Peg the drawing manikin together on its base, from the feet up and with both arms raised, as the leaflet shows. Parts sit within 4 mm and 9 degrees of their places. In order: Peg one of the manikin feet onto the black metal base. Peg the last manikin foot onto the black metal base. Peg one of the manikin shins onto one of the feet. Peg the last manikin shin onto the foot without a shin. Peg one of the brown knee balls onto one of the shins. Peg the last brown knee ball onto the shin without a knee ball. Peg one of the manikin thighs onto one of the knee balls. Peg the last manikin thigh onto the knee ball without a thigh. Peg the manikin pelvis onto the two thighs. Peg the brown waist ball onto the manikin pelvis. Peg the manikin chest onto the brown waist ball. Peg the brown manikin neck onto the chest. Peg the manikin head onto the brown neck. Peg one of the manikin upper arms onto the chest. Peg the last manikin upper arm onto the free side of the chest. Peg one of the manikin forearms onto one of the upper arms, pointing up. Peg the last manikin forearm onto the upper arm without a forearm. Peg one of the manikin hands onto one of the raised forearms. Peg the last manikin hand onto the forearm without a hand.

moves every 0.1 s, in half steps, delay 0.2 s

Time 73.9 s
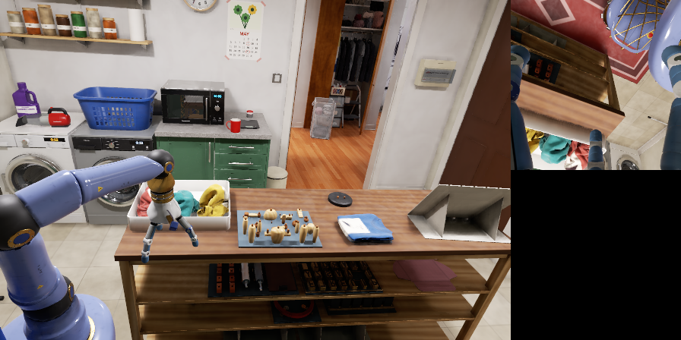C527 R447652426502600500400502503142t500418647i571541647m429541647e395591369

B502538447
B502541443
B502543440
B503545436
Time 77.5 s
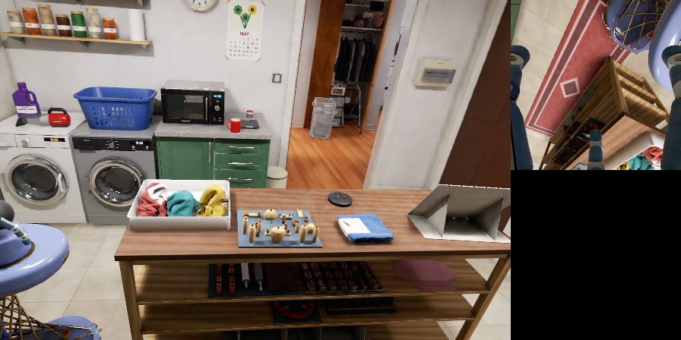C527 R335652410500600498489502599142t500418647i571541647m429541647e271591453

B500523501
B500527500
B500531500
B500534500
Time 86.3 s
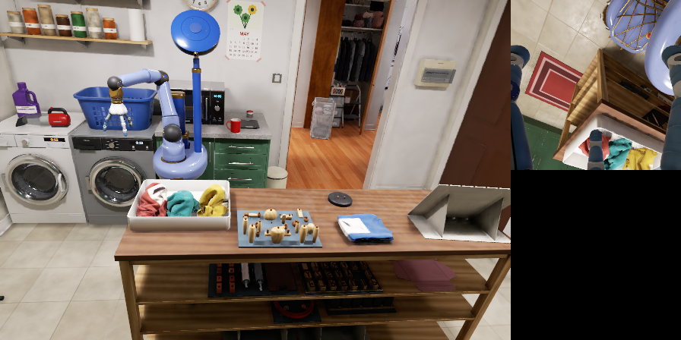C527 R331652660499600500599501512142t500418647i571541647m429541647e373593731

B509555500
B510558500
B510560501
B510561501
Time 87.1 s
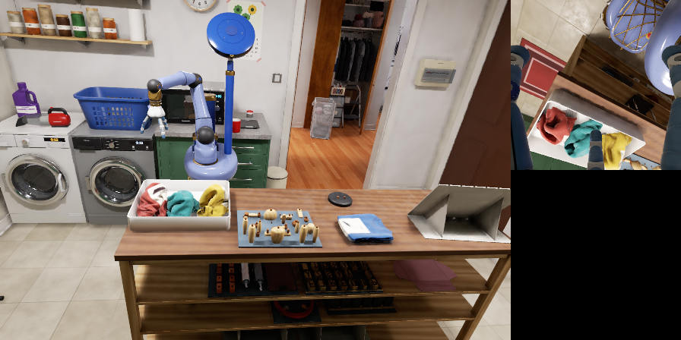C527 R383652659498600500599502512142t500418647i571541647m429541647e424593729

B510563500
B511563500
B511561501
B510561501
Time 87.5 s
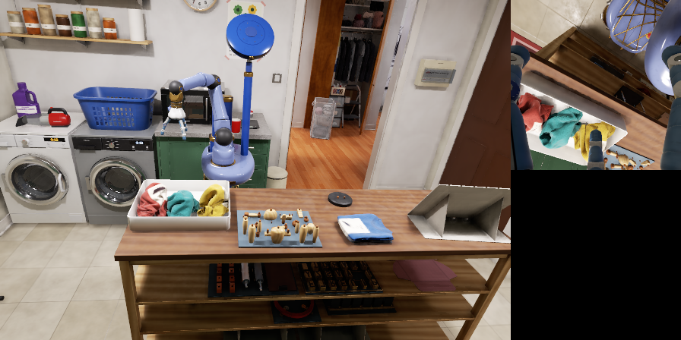C527 R411652658499600500599501512142t500418647i571541647m429541647e453593728

B510560500
B510559500
B510557500
B510555500
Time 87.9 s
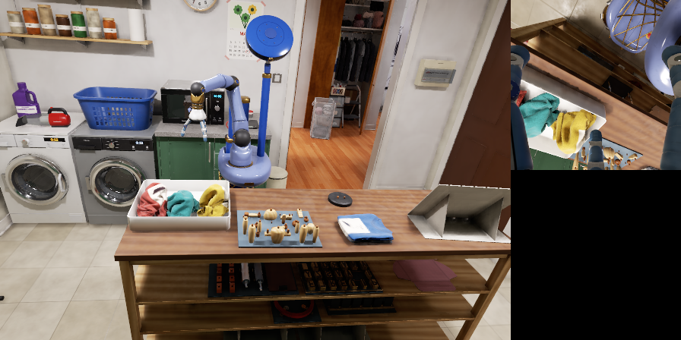C527 R439652656498600500599502512142t500418647i571541647m429541647e481593727

B509554500
B508551500
B508549500
B508546501
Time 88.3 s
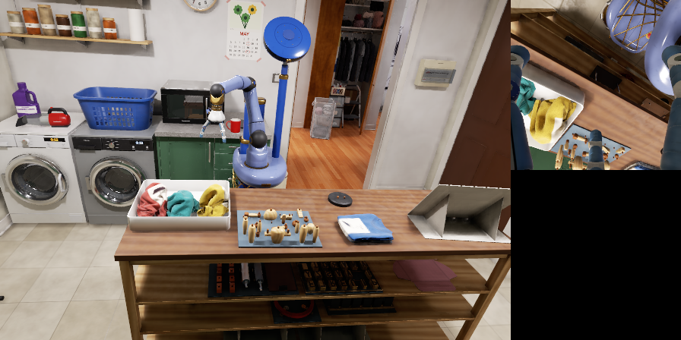C527 R464652655498600500599502512142t500418647i571541647m429541647e506593726

B508543501
B507540500
B506537500
B506534500
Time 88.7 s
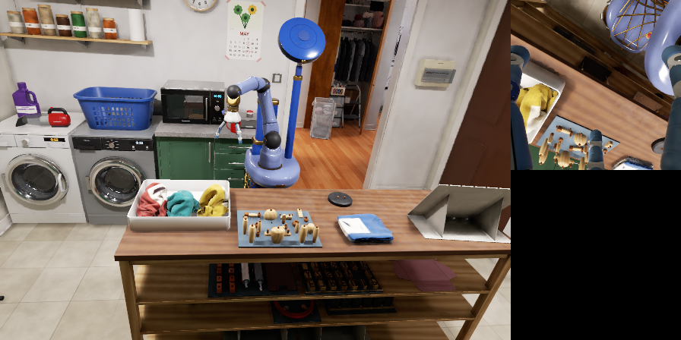C527 R485652654498600500599502512142t500418647i571541647m429541647e527593725

B505530500
B504526500
B504522500
B503519500
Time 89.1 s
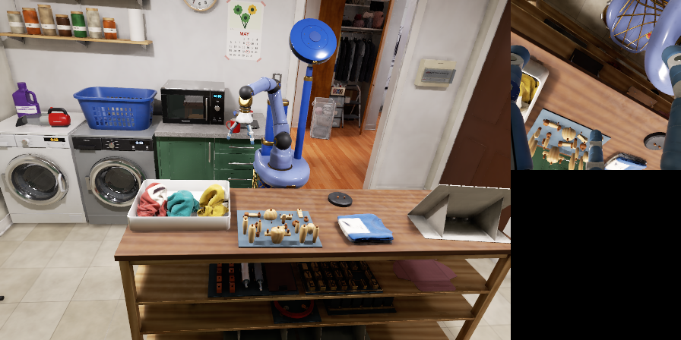C527 R501652654498600500599502512142t500418647i571541647m429541647e542593724

B502515500
B502510500
B502506500
B501503500
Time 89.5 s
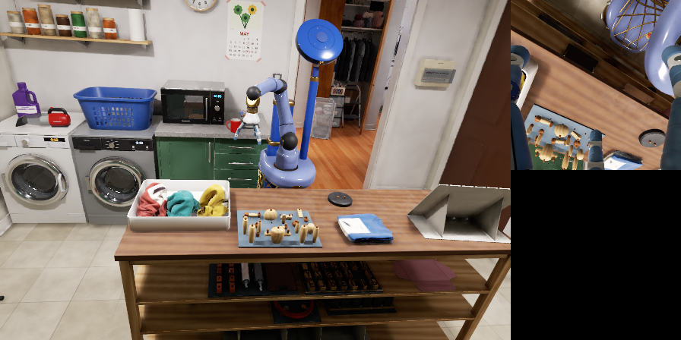C527 R510652654498600500599502512142t500418647i571541647m429541647e551593724

hold
hold
hold
hold
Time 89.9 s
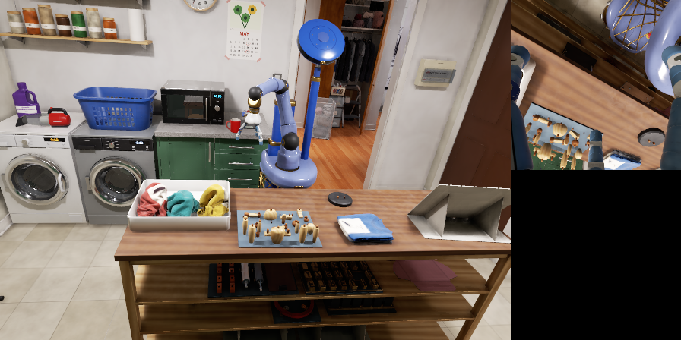C527 R511652653498600500599502512142t500418647i571541647m429541647e553593724

hold
R502500488
R506500471500502500500
R512500445500506500500
R517502424500508500500
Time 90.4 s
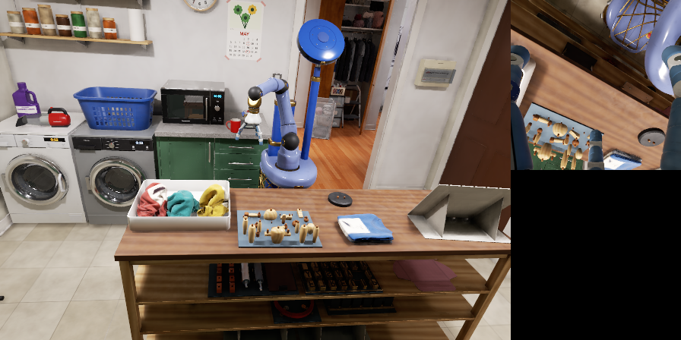C527 R511652652499600500599501512142t500418647i571541647m429541647e553593723

R519504412500508500500
R521506406498510500500
R524508404498510500500
R524506404498510500500
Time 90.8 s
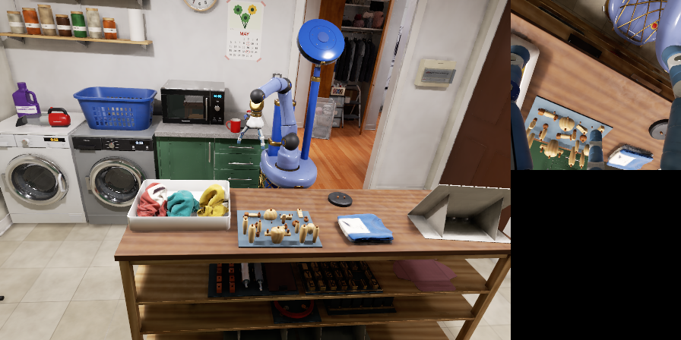C527 R515653637499600501600501507142t500418647i571541647m429541647e556588707

R520506402498510502500
R516508403498508502500
R515508407498508500500
R519506408498510498500
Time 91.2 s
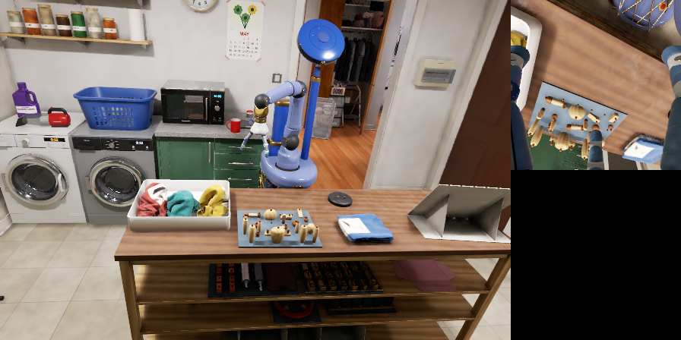C527 R520654616499600501600501499142t500418647i571541647m429541647e575587676

R521506408498510498500
R521508406498510500500
R519508408498510500500e498546427
R519508410498508500500e494548430
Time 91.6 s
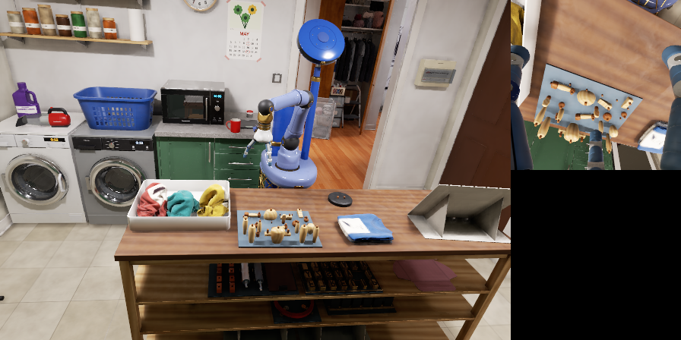C527 R524656595499600501600501492142t500418647i571541647m429541647e579595655

R517508420498508500500e486544441
R513506433498508500500e482540453
R509504453
R504502472
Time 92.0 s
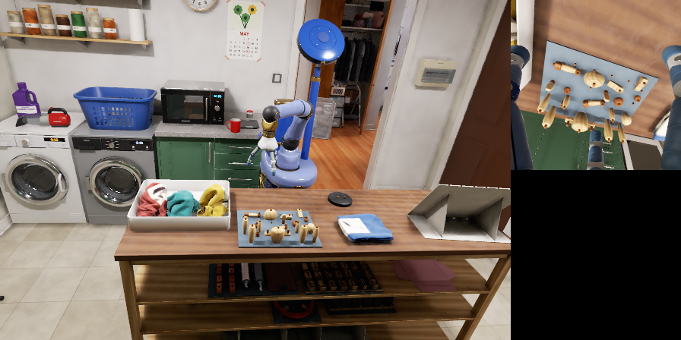C527 R528658575499600501599501486142t500418647i571541647m429541647e577606639

R501500490498502498500
hold
R500500500498500500500
hold
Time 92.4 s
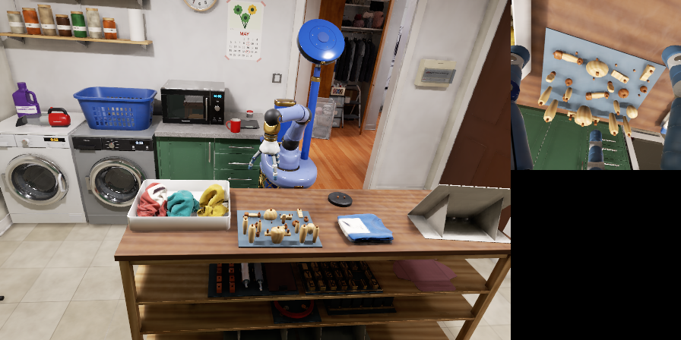C527 R529658568499600501599501483142t500418647i571541647m429541647e574611634

hold
R500498500
R500490500e500492498
R500478500e500478498
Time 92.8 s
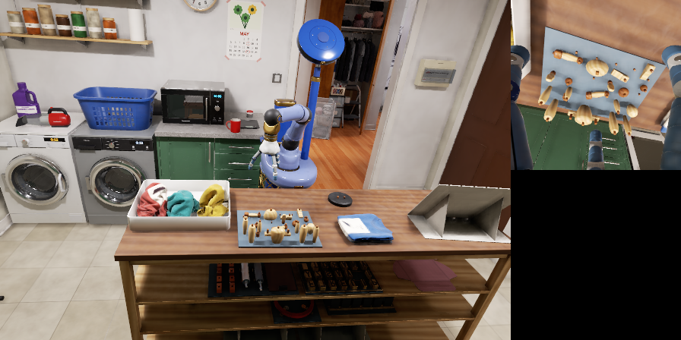C527 R529658568500600500599500483142t500418647i571541647m429541647e575610634

R500464500e500466500
R500452500e496460499
R500448500e496458499
R500458500e500460500
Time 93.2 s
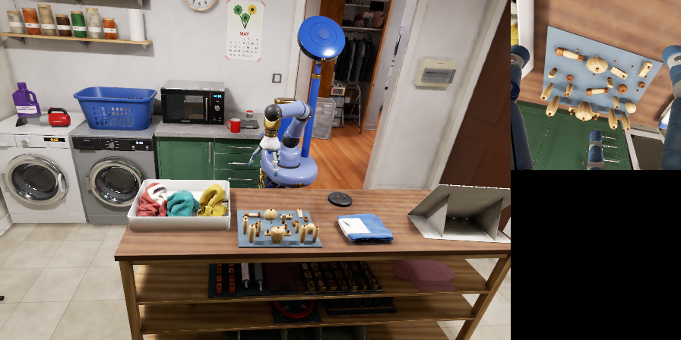C527 R529652568500600500599500483142t500418647i571541647m429541647e575606634

R500460500e500460500
R500458500e500460500
R498460502e500460500
R500462500e500460500
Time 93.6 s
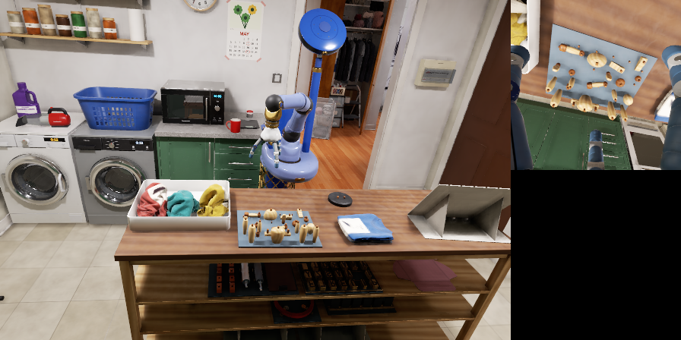C527 R530642568500600500599500483142t500418647i571541647m429541647e574597634

R500464500e502460500
R500474500e504460499
R500490500
R500498500
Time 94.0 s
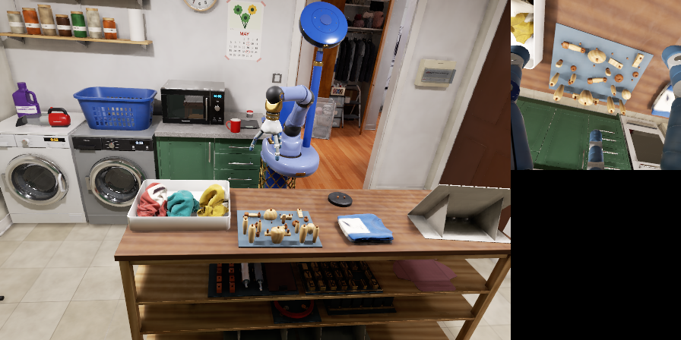C527 R529634568500600500599500483142t500418647i571541647m429541647e574588634

hold
hold
hold
R507512497
R515528492t500503500i498499500m502499500
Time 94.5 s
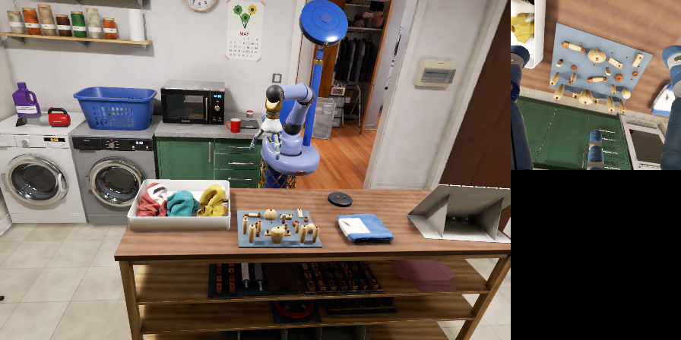C527 R529633568500600500599500483142t500418647i571541647m429541647e575585634

R529552484500498500500t500508500i493496500m507496500
R540574477t500512500i490494500m510494500
R546586476500498500500t500511500i490495500m510495500e538520485
R548592474t500508500i491495500m509495500
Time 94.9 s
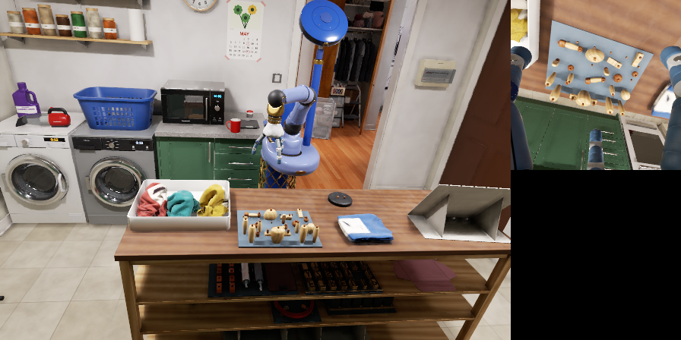C527 R533640566500600500599500484141t500422647i568539647m432539647e578586634

R550592475500498500500t500506500i491495500m509495500
R550590477t500505500i491494500m509494500
R546590476498498502500t500505500i491494500m509494500e531532482
R544590476498496502500t500506500i491495500m509494500e529538480
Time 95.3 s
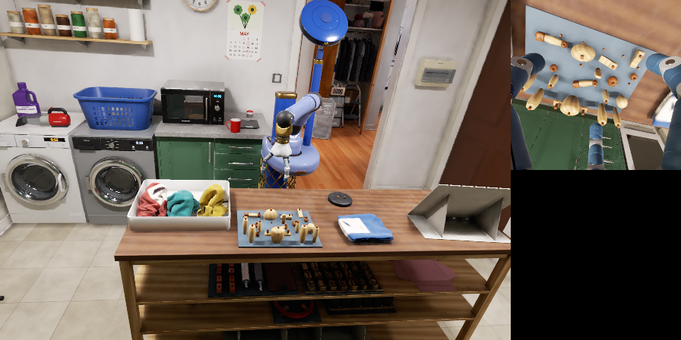C527 R543660561500600501599500485114t500434647i556532647m444532647e585591630

R544590476t500508500i490495500m510495500e525542477
R544590476498498500500t500508500i490495500m510495500e521544477
R535580483t500508500i490494500m510495500e517538482
R523568491t500508500i490494500m510494500e512530486
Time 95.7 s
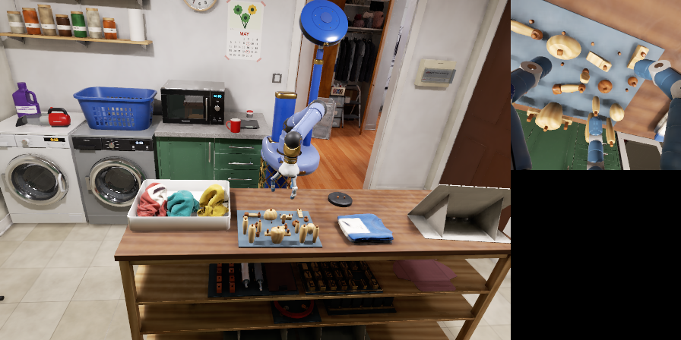C527 R553681555499600501599501487092t500442647i545526647m455526647e591600625

R510548497t500508500i489494500m511494500e506520489
R504530499t500510500i489494500m511493500e501514492
R500514500t500512500i489493500m511493500
Rt500512500i489493500m511493500
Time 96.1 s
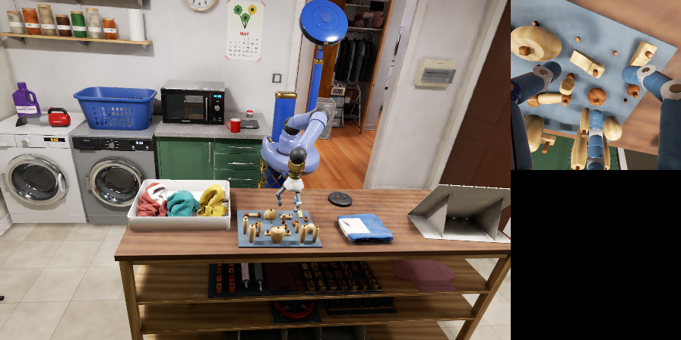C527 R559696552499600500599501488067t500452647i533519647m467519647e594607621

Rt500513499i489494499m511494499
Rt500513499i494497499m506497499
Rt500513500i496498500m504498500
Rt500509500i499499500m501500500
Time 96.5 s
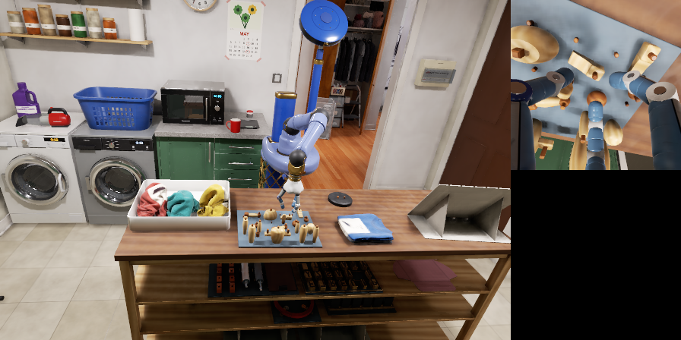C527 R559698552499600500599501488038t500466647i520512647m480511647e594608621

Rt500504498i491494496m509495496
Rt500501500i499499500m501499500
R498502500t500503499i497498499m503498499
R498510500t500510497i492495496m508495496
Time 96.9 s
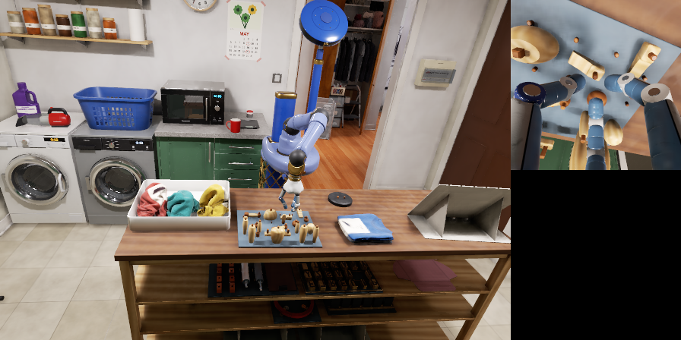C527 R559698552499600500599501488022t500479646i516509646m484509646e594608621

R498520500t500499501i502502501m498501501
R498530500500498500500t500499502i504503502
R500534500t500497502
R500526500
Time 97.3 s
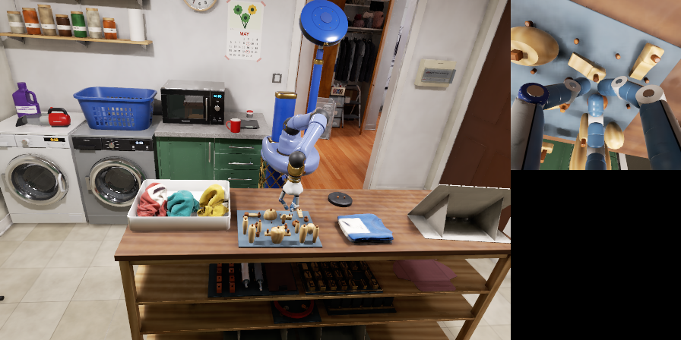C527 R559700552499600500599501488009t500485644i509505644m490505644e593609621

R500516500
hold
hold
Rt500504500i497498500m503498500
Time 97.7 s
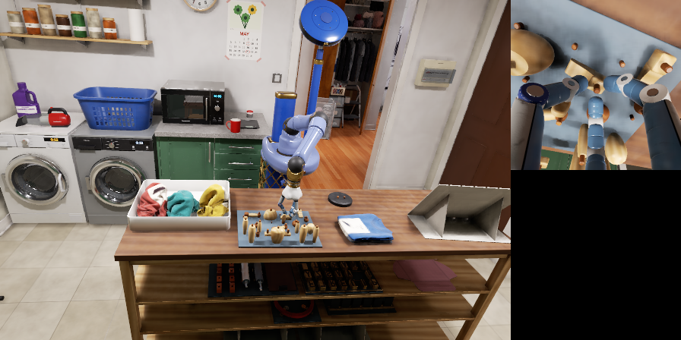C527 R559706552499600500599501489020t500481646i516509647m485509646e593612619

R500500500i496497500m504498500
Rt500505500i495497500m504498500
Rt500505500i495497500m504497500
Rt500504500i495497500m504497500
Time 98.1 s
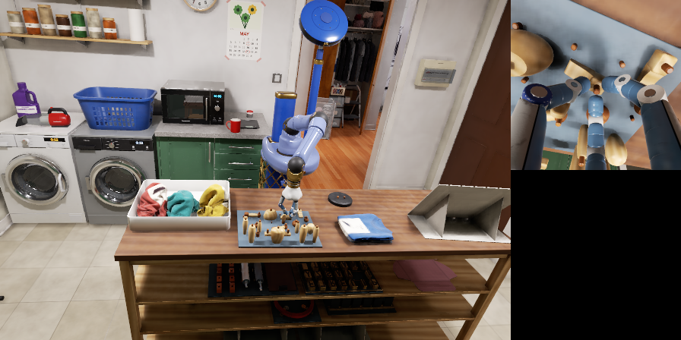C527 R559707552499600500599501489014t500485646i513508647m487507647e593612619

Rt500505500i495497500m505497500
Rt500505500i497498499m503499499
Rt500501500
Rt500503498i493497496m506497496
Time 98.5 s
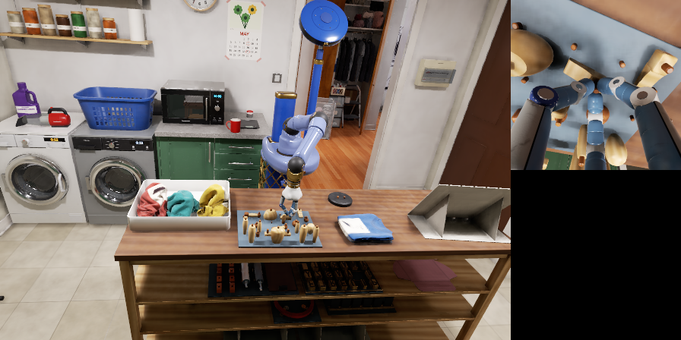C527 R559707552499600500599501489005t500490647i509505648m490505648e593612619

Rt500506496i489494494m511494494
Rt500507496i488494493m511494494
R500498500
hold
R500496498
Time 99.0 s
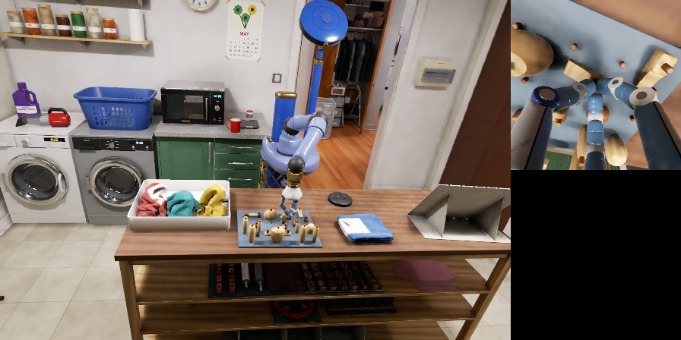C527 R559707552499600500599501489003t500491646i508504647m491505647e593612619

R500492498i489495494
R500486500
R500480500
R500470502
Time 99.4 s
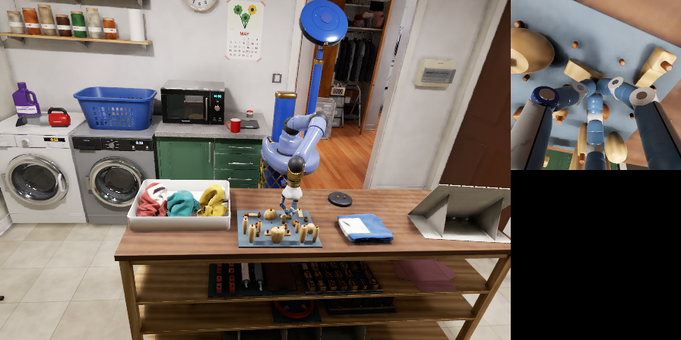C527 R559705552499600500599501489003t500491646i508504647m491504647e593612619

R498464502e503486507
R498464500e503488507
R500470500e499490504
hold
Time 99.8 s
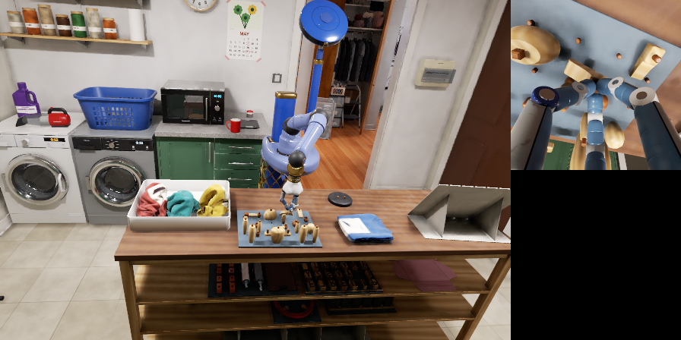C527 R559699552499600500599501489003t500491646i508504647m491504647e593609621

R500496500
hold
hold
R507496505500504500500
R518494513500510500500
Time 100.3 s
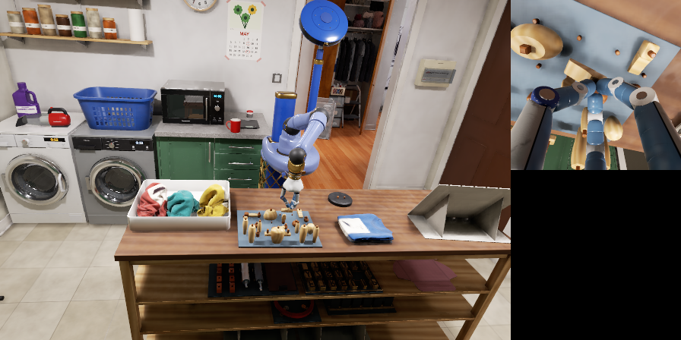C527 R559696552499600500599501489003t500491646i508504647m491504647e593607621

R533492523500520500500
R546492533502528500500
R553492538502532500500
R557490540502532498500e550480535
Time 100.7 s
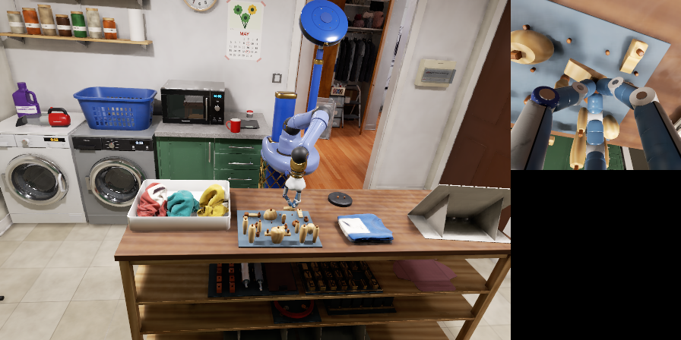C527 R563695555499600500598500480003t500491646i508504647m491504647e597605624

R559490541502532498500
R559488541502534500500
R555488540502534500500
R555490538502534500500
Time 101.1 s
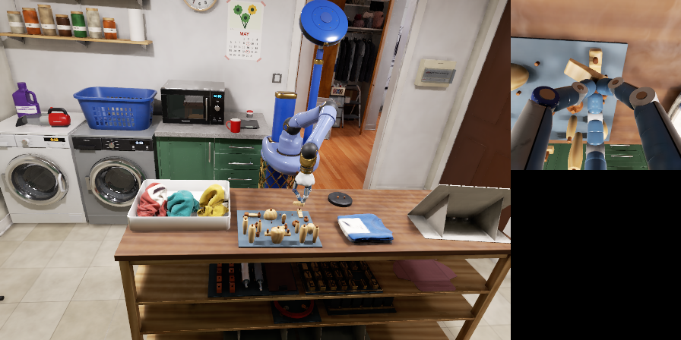C527 R575693564500600500590500457003t500491646i508504647m491504647e608600632

R555492536502534500500e543492538
R557492536502534500500e543494540
R559492537502532500500e539492542
R561492537502532500500e536494544
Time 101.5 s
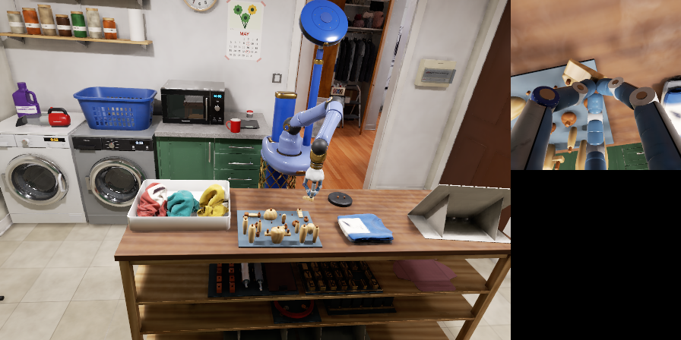C527 R588690572500600501575501434003t500491646i508504647m491504647e617596641

R559492539502534500500e534494545
R557490538500534500500e532494547
R557488538500534498500i489496494m511496494e531496549
R557490540502534498500
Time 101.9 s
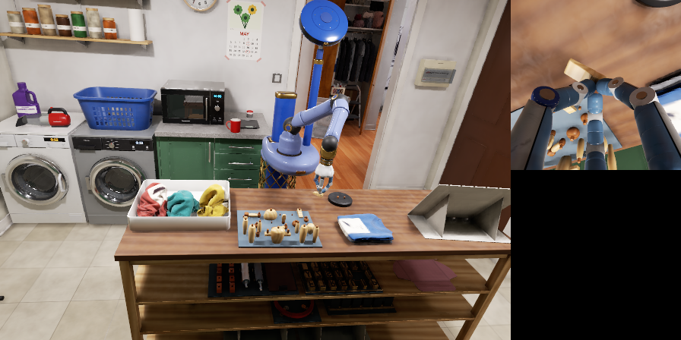C527 R601689581500600501556501417003t500491646i508504647m491504647e625594651

R557490538502534500500
R559490537502532500500
R559490537502532500500
R555492536502532500500e526506546
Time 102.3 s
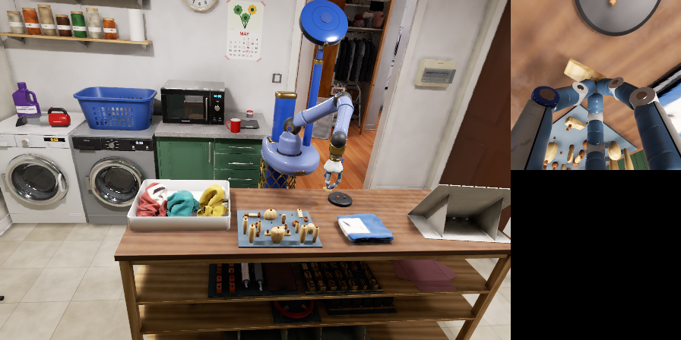C527 R614686589501600501532501405003t500491646i508505647m491505647e632593662

R548494533502528500500e523508540
R540494528502524500500e516506533
R527496520500518498500e511504524
R516498512500510498500e506502513
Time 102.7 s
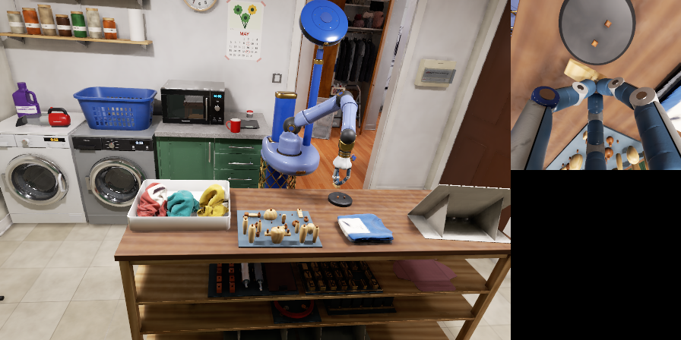C527 R627685597500600502508502400003t500491646i508505647m491505647e637594672

R507500505e501500504
hold
hold
R508506501500500500500
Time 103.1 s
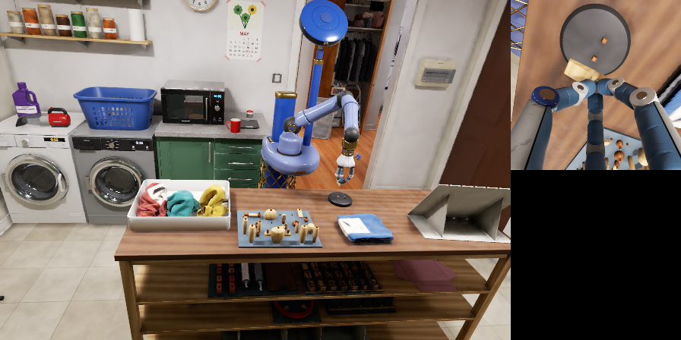C527 R631684600501600502499502400003t500491646i508505647m491505647e639595676

R518516503
R530530504
R535540507
R529546508
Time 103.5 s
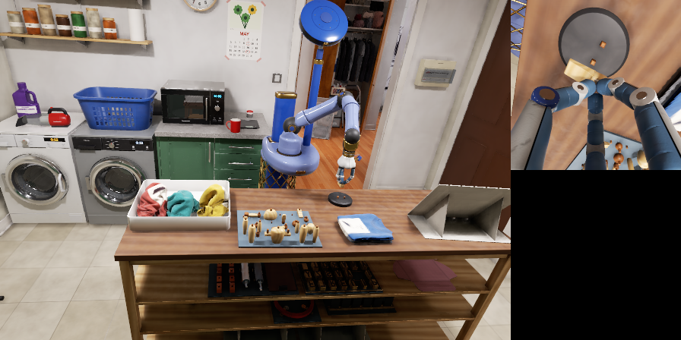C527 R633686601501600502499502400003t500491646i508505647m491505647e640596676

R520546505
R510536501
R504522501e508514499
R500510500
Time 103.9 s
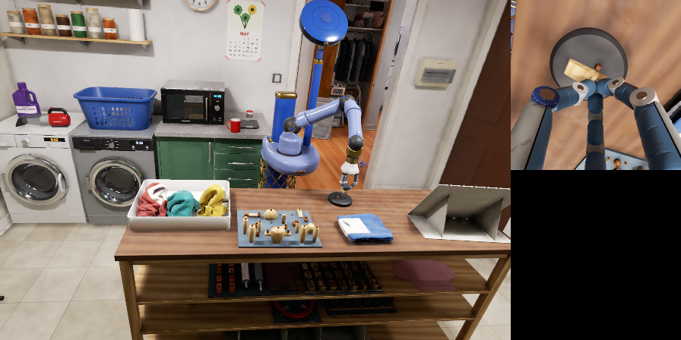C527 R639696602501600502499502400003t500491646i508505647m491505647e643601675

hold
hold
hold
R500502502500502500500
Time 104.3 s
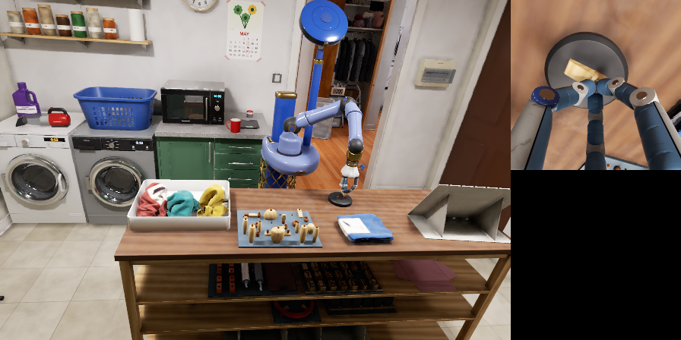C527 R640699602501600502499502400003t500491646i508505647m491505647e644603675

R500504502500504500500
R500506502500504500500
R500508500
R498510500
R498510500
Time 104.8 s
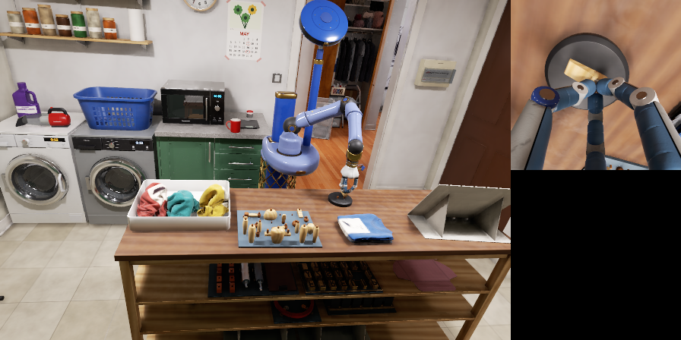C527 R640700602501600502497502400003t500491646i508505647m491505647e644603675

R500506502
hold
hold
hold
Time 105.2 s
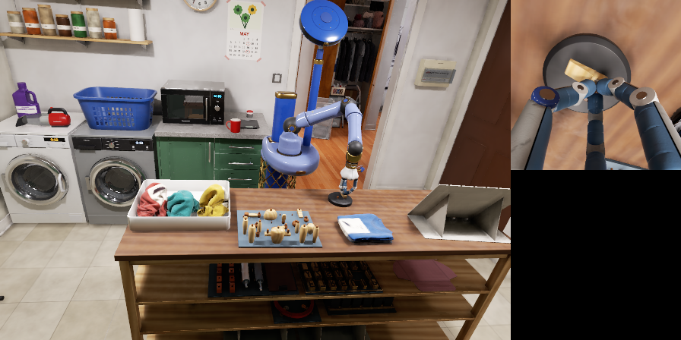C527 R640702602501600502497502400003t500491646i508505647m491505647e644604674

R500504498
R498508498t500505497i491498496m508497496
R498506500t500502499i497499499m503499499
Rt500499500i501500500m499500500
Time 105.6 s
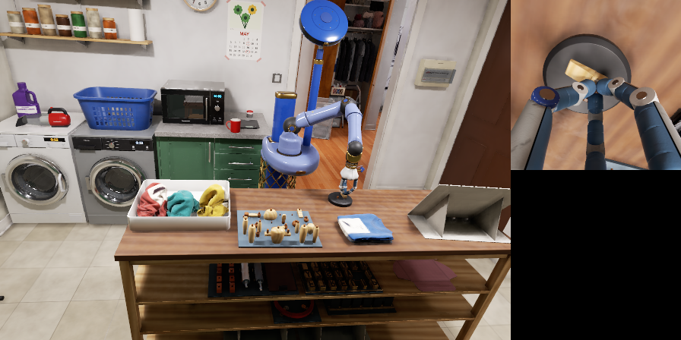C527 R640702602501600502497502400003t500491646i508505647m491505647e645605674

Rt500498500i501500500m499500500
Rt500498500i501501499m499501499
Rt500497500i502501499m498501499
Rt500495500i506503499m495503499
Rt500495500i505503500m496503500
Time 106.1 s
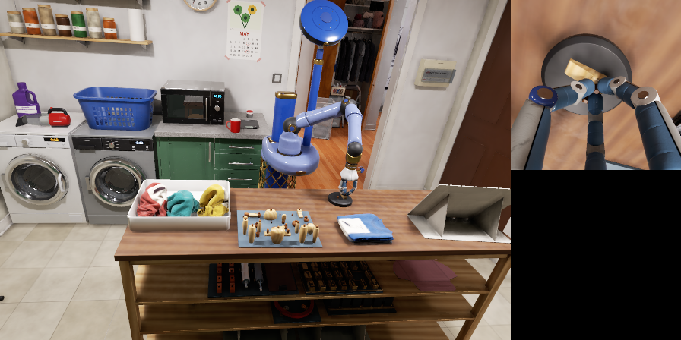C527 R640703602501600502497502400007t500489646i510505647m489506647e645605674

hold
Rm499501501
hold
Rt500499501
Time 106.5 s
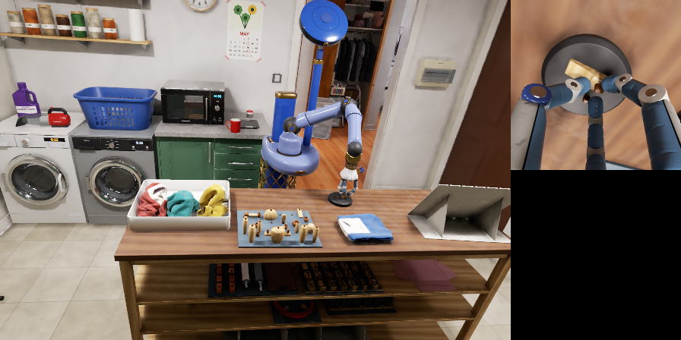C527 R640703602501600502497502400018t500484646i515509647m485509647e645605674

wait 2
R500484500
R498468498500502500500
R489462494e493486505
R478464487500504500500t500499500i501501500m499501500
R461474478500514500500
